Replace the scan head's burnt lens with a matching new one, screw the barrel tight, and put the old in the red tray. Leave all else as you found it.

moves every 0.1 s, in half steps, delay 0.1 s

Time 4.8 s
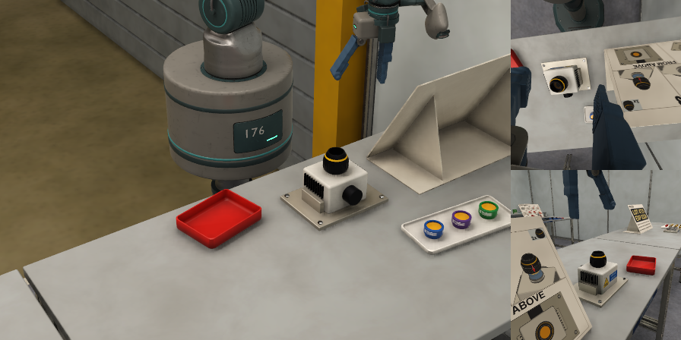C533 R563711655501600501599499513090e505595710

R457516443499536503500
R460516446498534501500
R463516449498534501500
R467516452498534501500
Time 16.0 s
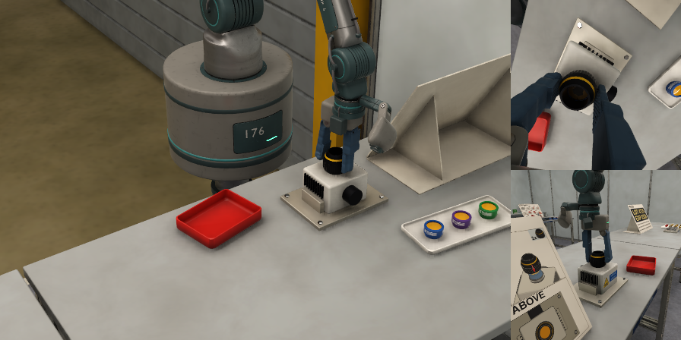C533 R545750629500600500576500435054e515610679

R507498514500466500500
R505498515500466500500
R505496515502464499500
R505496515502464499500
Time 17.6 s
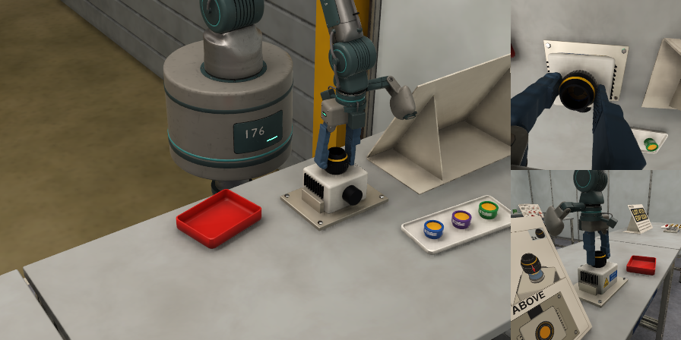C533 R547750636500600500593500536054e515608683

R499496509503498501500
hold
hold
hold
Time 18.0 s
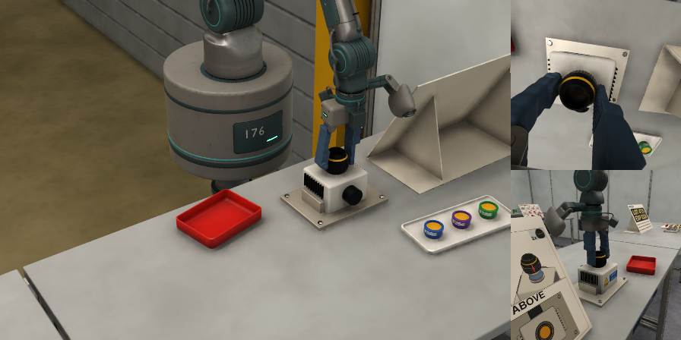C533 R547750636500600500591500541054e515608683

R500492506500502500500
R500490506
R501488508
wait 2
R500492506
R500496506499502503515
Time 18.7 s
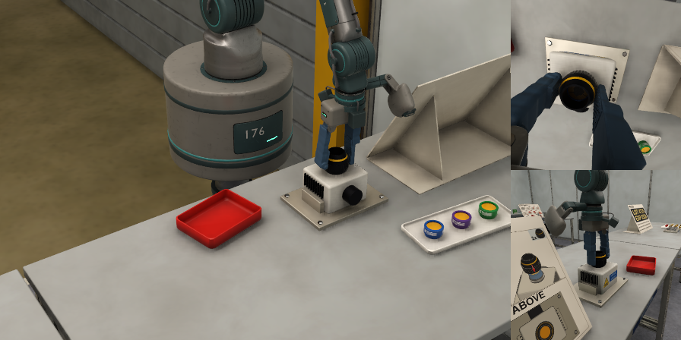C533 R547750636501600500591499541054e515608683

R500496506499502503514
hold
hold
hold
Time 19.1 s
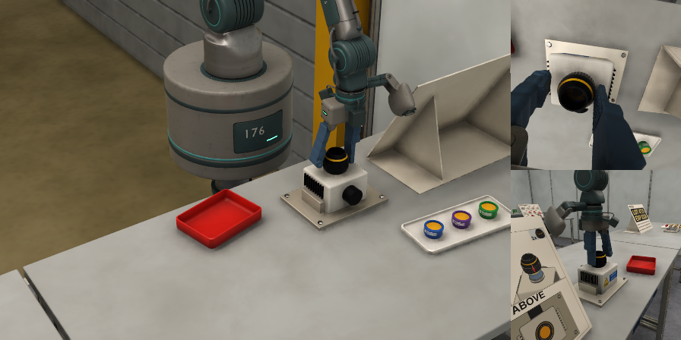C533 R547750637500600500592500540068e515608683

R501500497500508500500
R503500497500516500500
R503498497500526500500
R502498495500532500500
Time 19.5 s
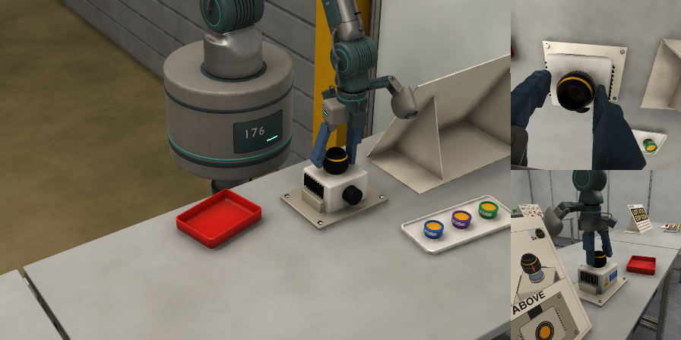C533 R548750636500600500596500529068e516609683

R502498493500534500500
R501498491500536500500
R499498492500536500500
R499498492499536498500
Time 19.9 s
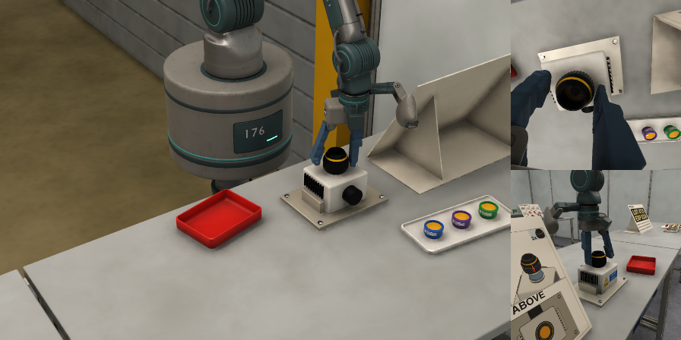C533 R548750634500600500600500505068e516609682

R499496492499536498500
R499496492500536500500
R499498490498534501500
R497498491498534501500
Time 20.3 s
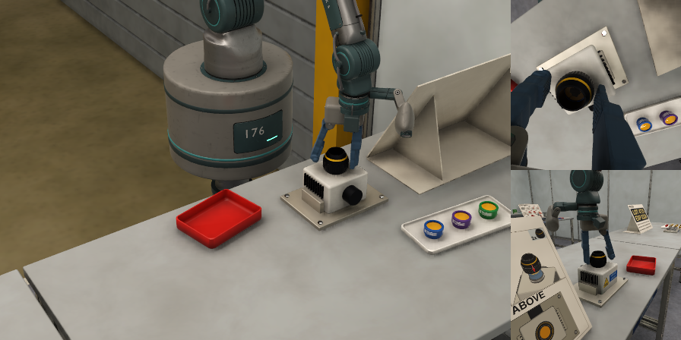C533 R548750632500600500597500475068e516610680

R496498493500536500500
R493498492500536500500
R493498492500536500500
R494498494500534500500
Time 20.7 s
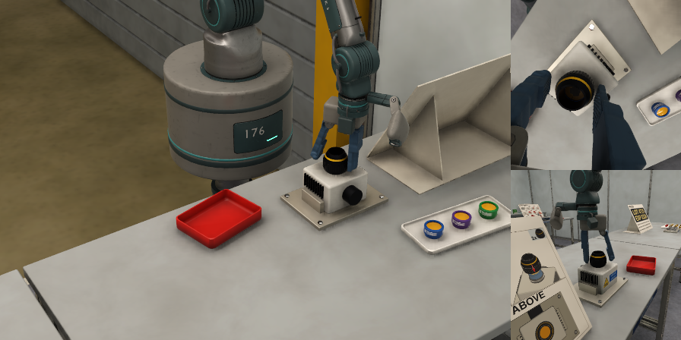C533 R547750630500600500588500452068e516610679

R494496494500534500500
R494496494498536501500
R492498494498536501500
R492498494500536500500
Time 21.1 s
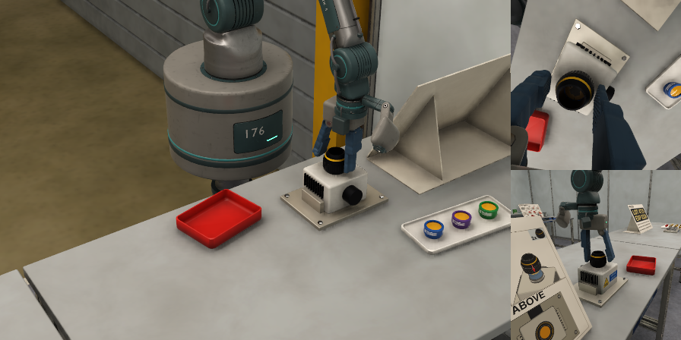C533 R546750628500600500571500430068e515611679

R492498494500536500500
R490498495500534500500
R489498498500534500500
R489498498500536500500
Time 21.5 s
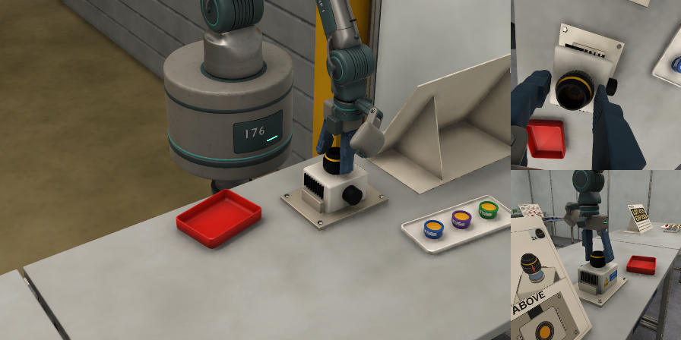C533 R544750627500600500550500413068e514611678

R490496497498536501500
R490496497498534501500
R489498499500534500500
R487498500500536500500
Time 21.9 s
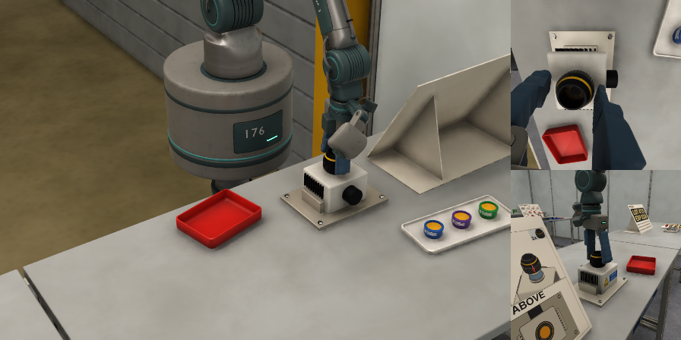C533 R542750626500600500524500403068e513611678

R488498502500536500500
R490496501500534500500
R490498501500534500500
R490498501500536500500
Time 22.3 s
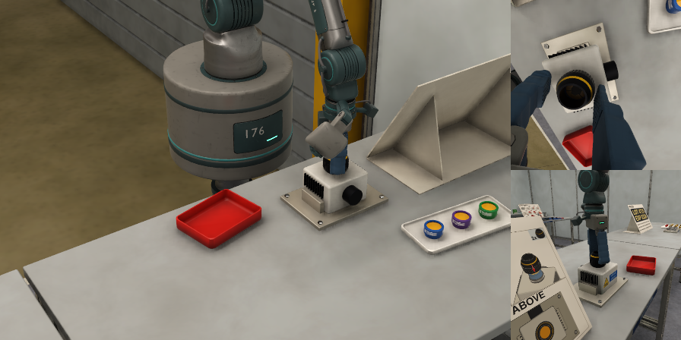C533 R540750626500600500497500400068e512610677

R489498504500536500500
R489498504500536500500
R489498506500536500500
R489498506501534502500
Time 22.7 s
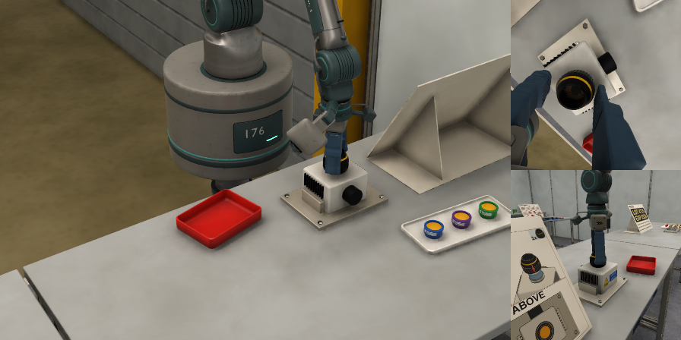C533 R538750626500600500469500405068e511610677

R491498505501534502500
R491498505500536500500
R490496508498536501500
R491496510498534501500
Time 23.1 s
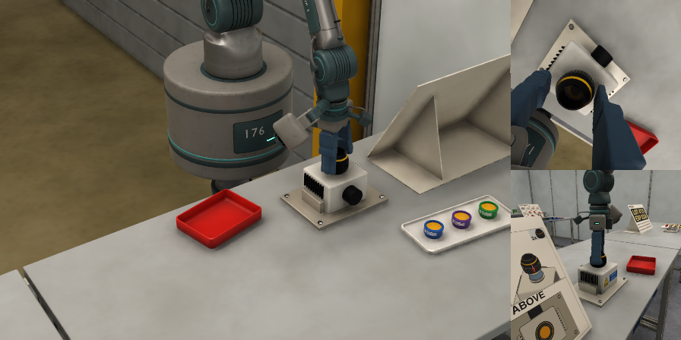C533 R536750627500600500445500417068e510609678

R493498511500534500500
R494500508500534500496
R496498508500528500500
R499498509500520500491
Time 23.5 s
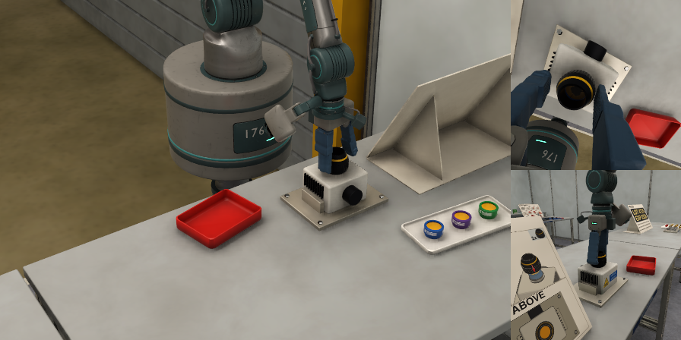C533 R534750629500600499425499434067e509609679

R501498508500510500500
hold
hold
R501498502500500500460
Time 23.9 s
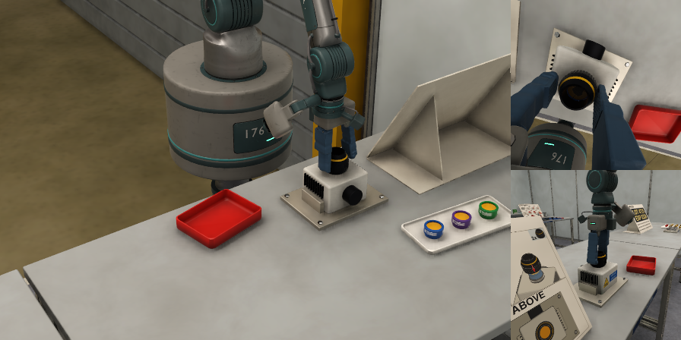C533 R535750630500600500421500439059e509608679

R501498502500500500460
R501498502500500500490
R501498502500500500490
R499498503500500500490
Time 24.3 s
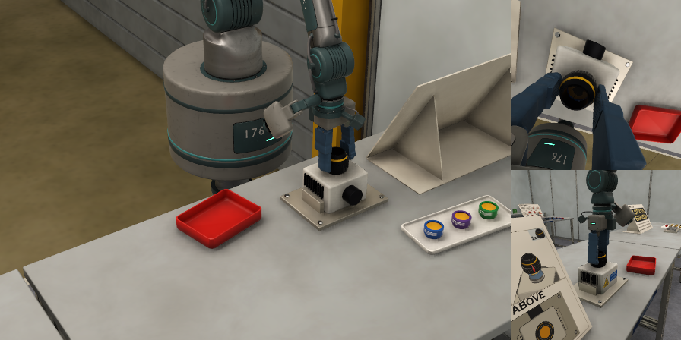C533 R535750630500600500421500439054e509608679

hold
hold
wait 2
R500498500500492500500
R502498499500484500500
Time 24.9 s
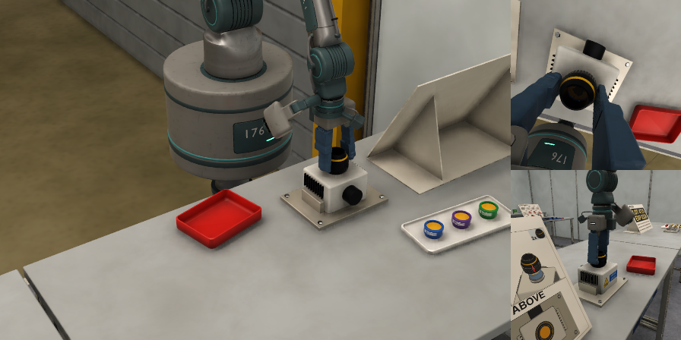C533 R535750630500600500421500438054e509608679

R503498497500474500500
R505496496500468500500
R507496496500464500500
R508496497500464500500
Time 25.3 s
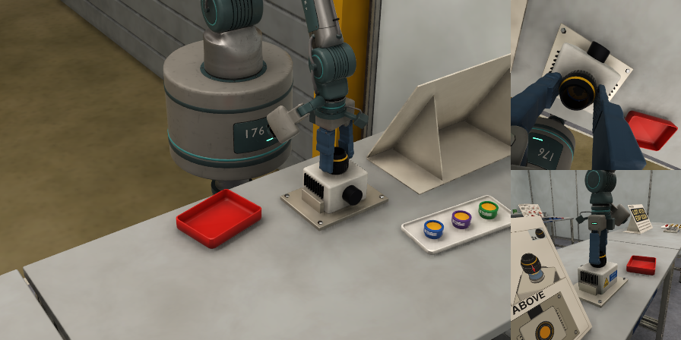C533 R535750629500600500433500426054e510609679

R508496497500464500500
R508496497500464500500
R508496499500464500500
R508496499500466500500
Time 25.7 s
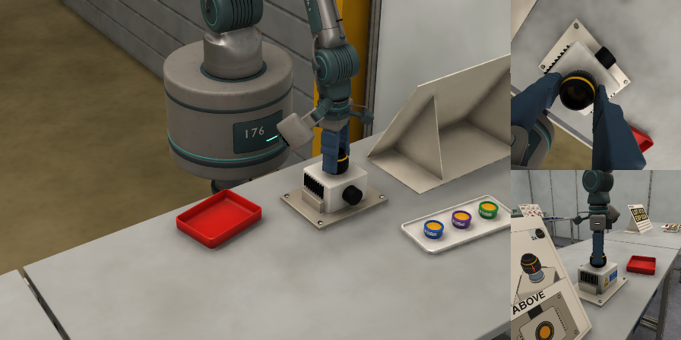C533 R537750628499600500457500410054e510609678

R509496501500466500500
R509494501499464498500
R509494501499464498500
R510494503500464500500
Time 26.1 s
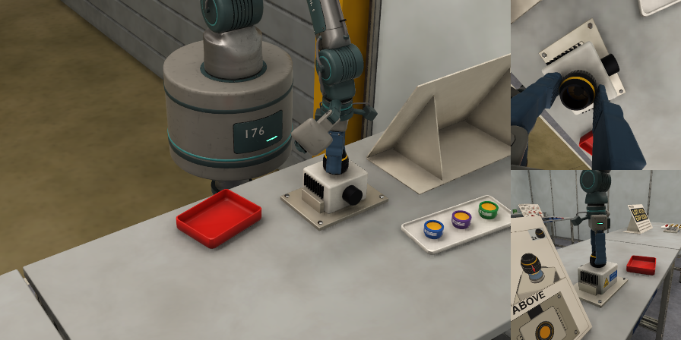C533 R539750627499600500483500402054e511610678

R510494503500466500500
R510494505500466500500
R510494505501464497500
R510494505501464497500
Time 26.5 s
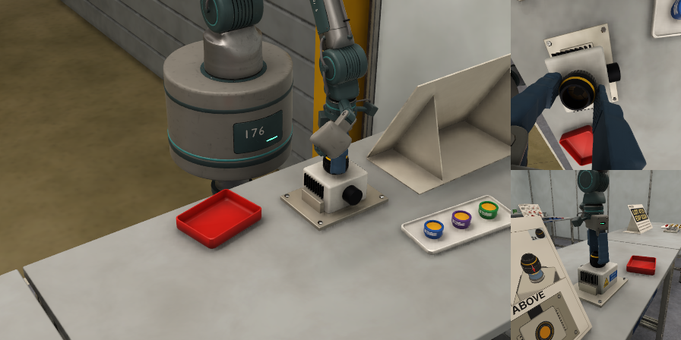C533 R541750627499600499510500400054e512610678

R511494507502466499500
R511494507500466500500
R511494507500466500500
R511494509502466499500
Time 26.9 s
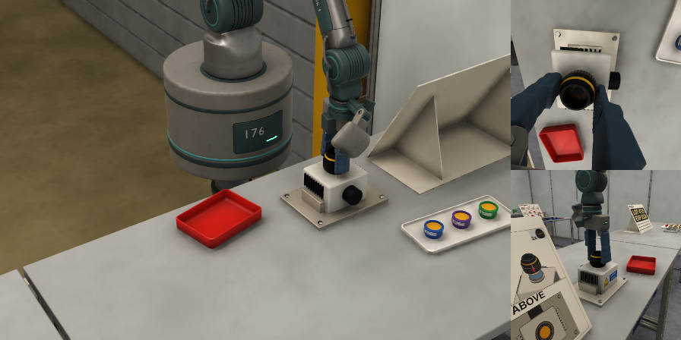C533 R543750627500600499537500407054e513610678

R510494509502466499500
R510494509502466499500
R510492509502466499500
R508492512502466499500
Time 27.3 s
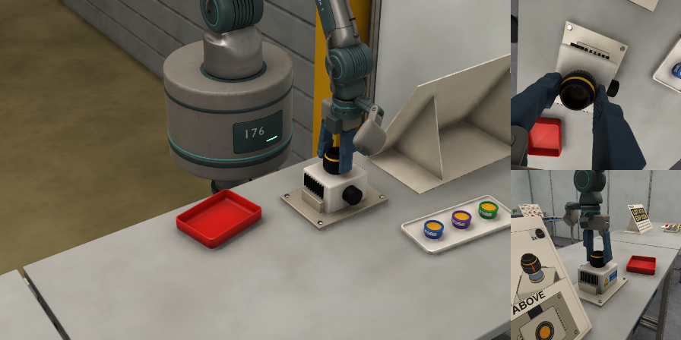C533 R544750628500600499561500421054e514610679

R508492512502466499500
R508492512502466499500
R506492513500466500500
R506492513500466500500
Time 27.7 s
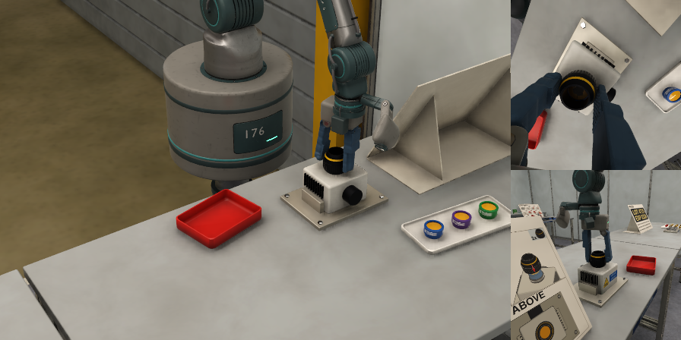C533 R546750629500600499582500443054e515610680

R506492513502466499500
R507492514502466499500
R505492515503466501500
R505492515501466502500
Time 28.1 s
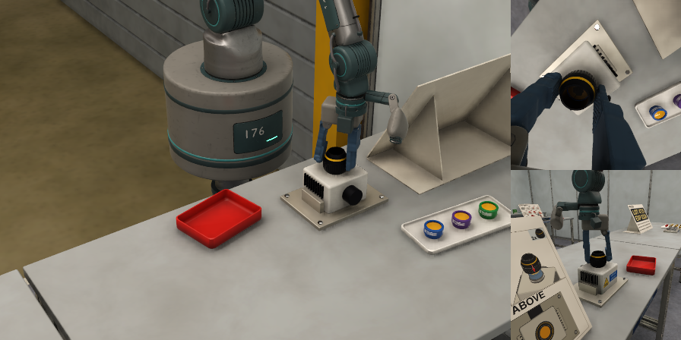C533 R547750631500600499593499464054e515610680

R503492516501466502500
R503492516503466501500
R503492514503466501500
R501490515503466501500
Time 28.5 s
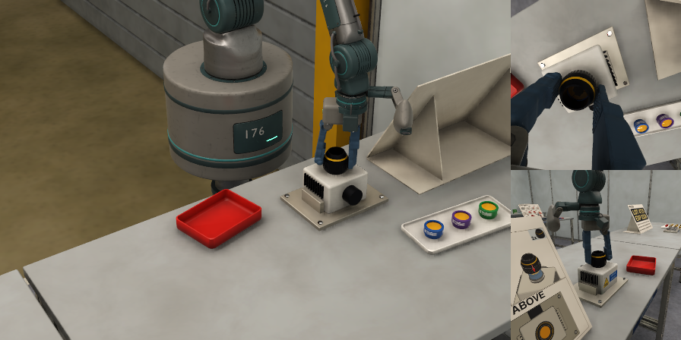C533 R547750633501600499600499495054e515609681

R501490515501466502500
R501490515501466502500
R499490515501466502500
R499490515501468502500
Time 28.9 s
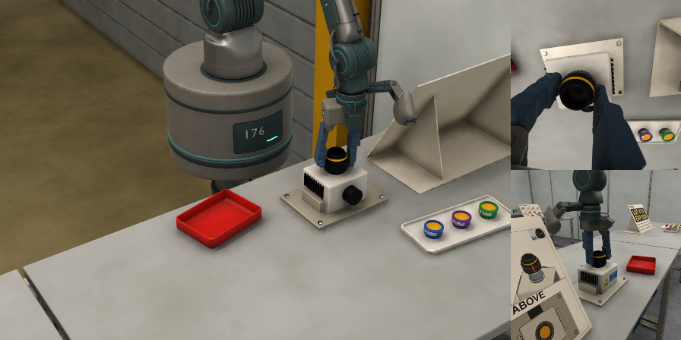C533 R547750635501600500598499519054e515609682

R498490513501474502500
R499490511501482502500
R499490511501490502500
R501490508
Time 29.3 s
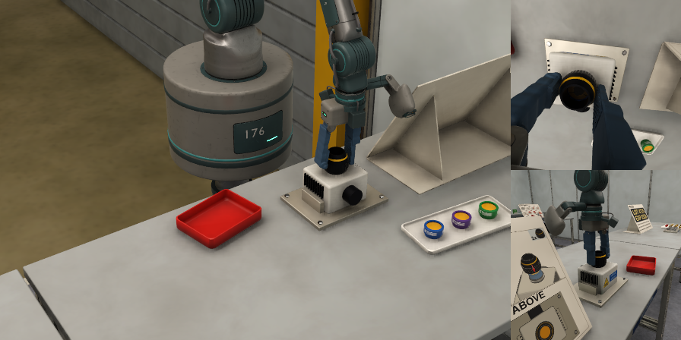C533 R547750636501600500592499539054e515608683

hold
hold
R500492506
R501494508501502502514
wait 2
R502496506
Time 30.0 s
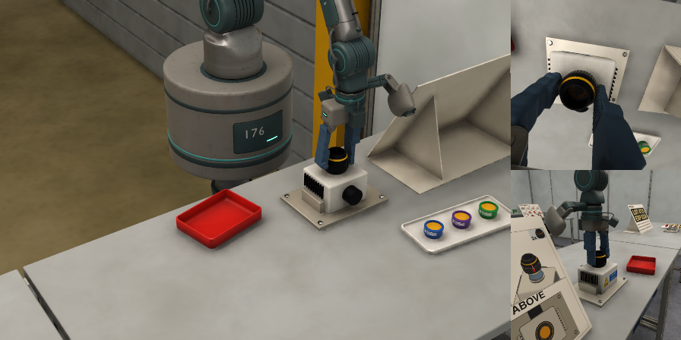C533 R547750636501600500591499541056e515608683

R500498500500504500500
R501500497500510500500
R504498499500516500500
R503498497500526500500
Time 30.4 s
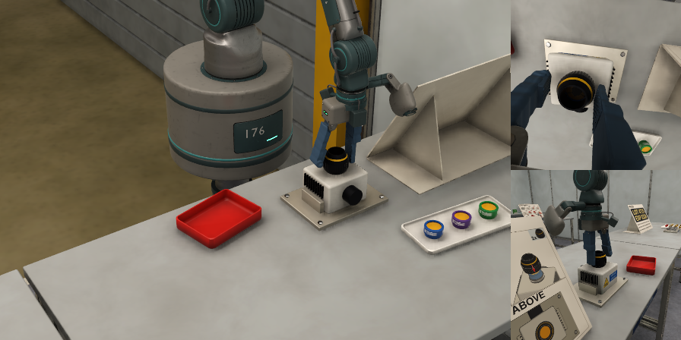C533 R547750637500600500593500538068e515608683

R502498495500532500500
R501498491500536500500
R501498491500536500500
R501498491498536501500
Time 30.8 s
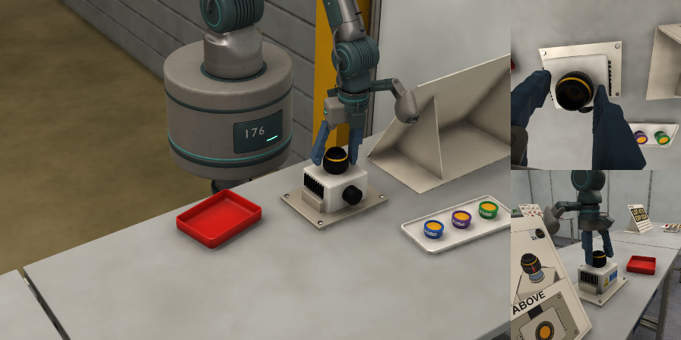C533 R548750635500600501599500516068e516609682

R499496492498536501500
R499496492500534500500
R499498490499534498500
R499498490499536498500
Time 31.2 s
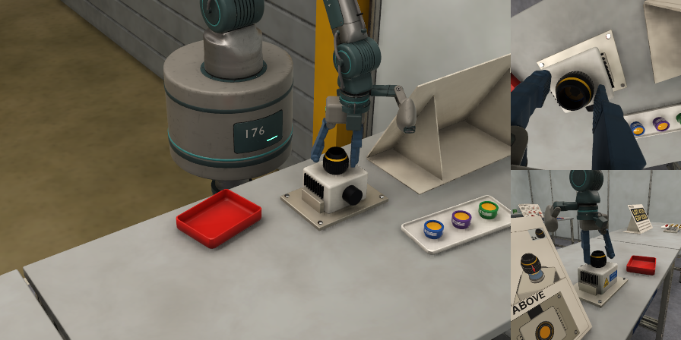C533 R548750633500600500599500488068e516610681

R497498492500536500500
R496498493498536501500
R493498492498536501500
R493498492500534500500
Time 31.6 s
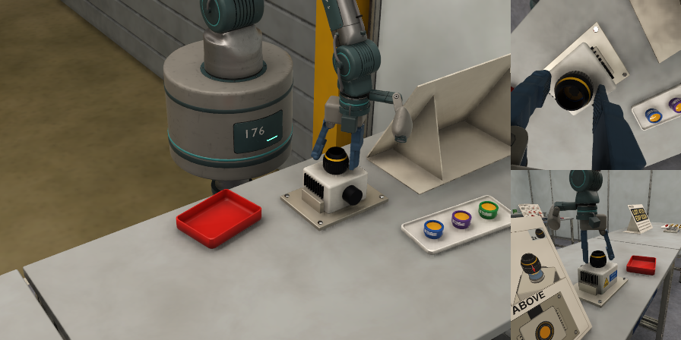C533 R548750631500600500592500461068e516610680

R494498494500534500500
R494498494500536500500
R494498494500536500500
R492498494500534500500
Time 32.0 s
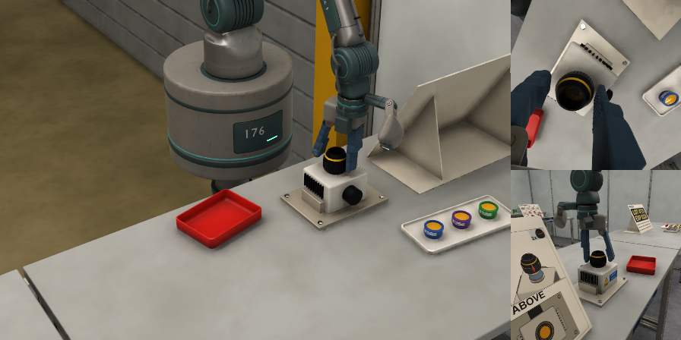C533 R547750629500600500576500435068e515611679

R490498495500534500500
R490498495498536501500
R490498495498536501500
R490498497500536500500
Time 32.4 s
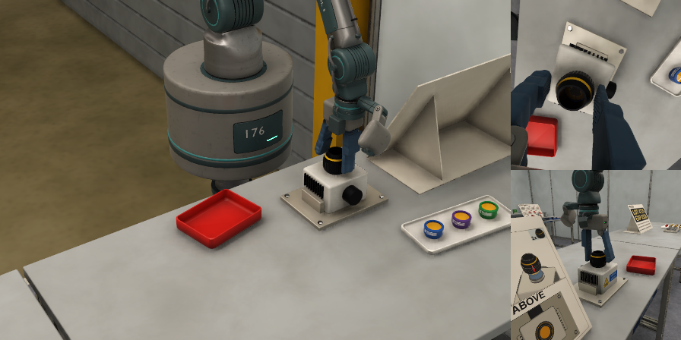C533 R545750627500600500558500419068e514611678

R490498497500536500500
R490498497500534500500
R489498499500534500500
R489498499500536500500
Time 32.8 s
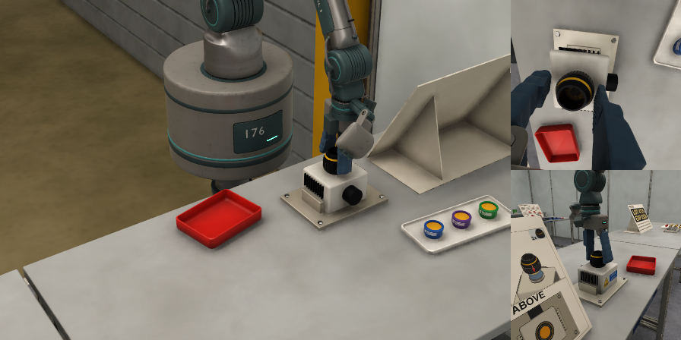C533 R543750626500600500534500406068e513611678

R489498499500536500500
R487498500500534500500
R488498502500534500500
R490498501501536502500
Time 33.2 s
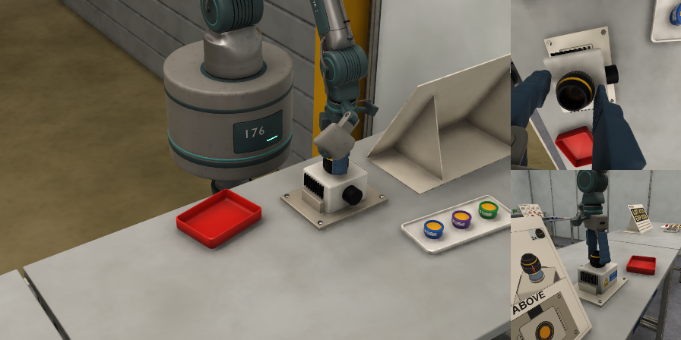C533 R541750626501600500504500400068e512610677

R490498501499536503500
R489498504498534501500
R489496506500534500500
R489498504500536500500
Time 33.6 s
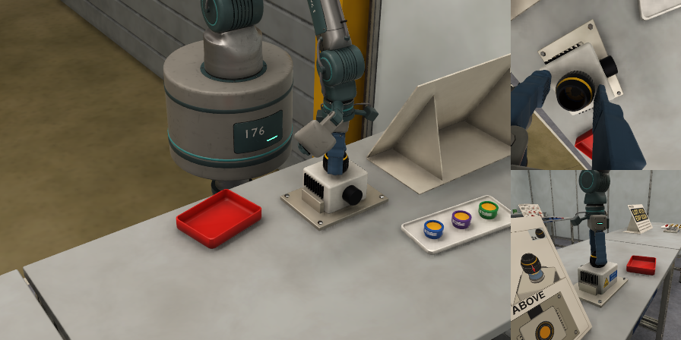C533 R539750626500600500477500403068e511610677

R489498504500536500500
R489498506500536500500
R492496507500536500500
R492496507500534500500
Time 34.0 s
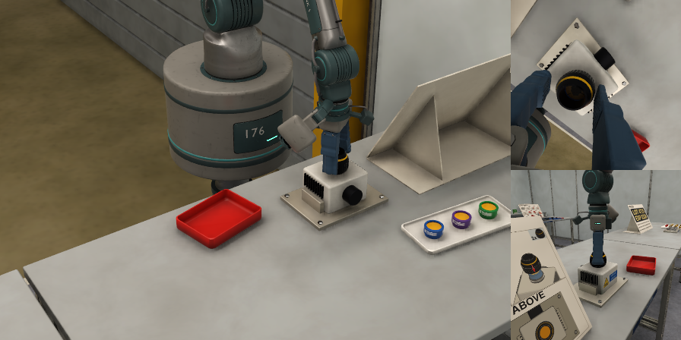C533 R537750627500600500454500411068e510610678

R490498508500534500500
R491498510500536500500
R493498511500534500496
R497498510500528500500
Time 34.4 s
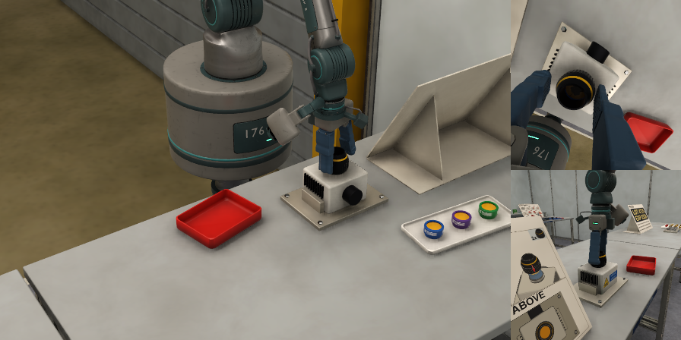C533 R535750628500600500431500427068e509609678

R499498509500520500491
R503498508
R502498506500502500500
hold
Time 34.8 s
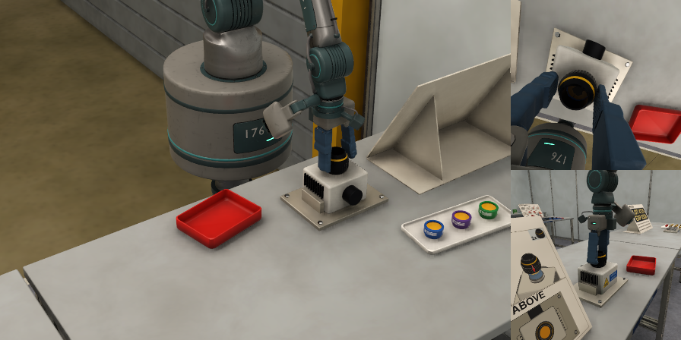C533 R535750630500600500421500439059e509608679

hold
R501498504500500500460
R501498504500500500460
R501498504500498500490
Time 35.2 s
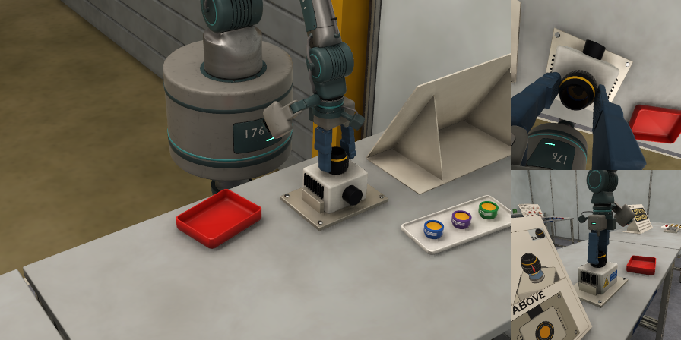C533 R535750630500600500420500439055e509608679

R501498504500498500490
R501498504500500500490
hold
hold
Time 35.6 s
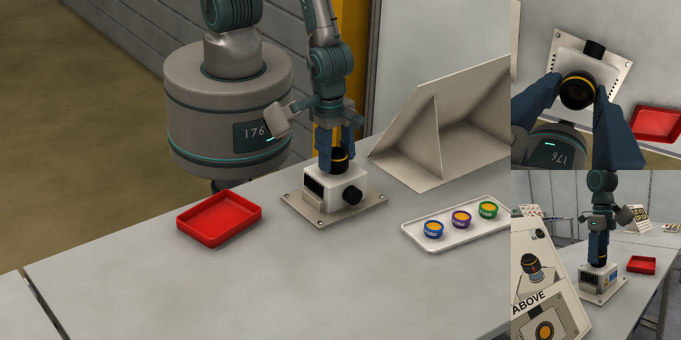C533 R535750630500600500420500439054e509608679

hold
hold
R503498501500492500500
R504498501500482500500
R506498498500472500500
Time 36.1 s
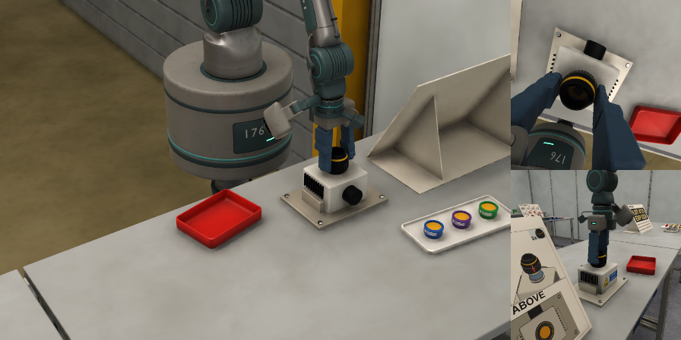C533 R535750629500600500423500436054e509608679

R508498497500466500500
R508498497500464500500
R508498499500464500500
R508498499500464500500
